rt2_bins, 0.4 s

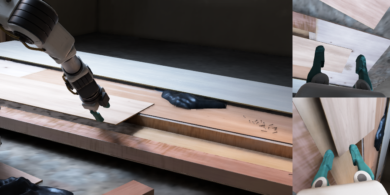R 441 -394 131, 69 1 -73, 73 3 69, 36. L 358 355 327, 0 0 -100, 0 100 0, 72. Camera -808 -1166 607, 86 43 -28, 46 -89 5

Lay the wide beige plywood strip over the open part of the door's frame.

0 129 128 126 130 127 124 128 128 128 128 128 128 128 0
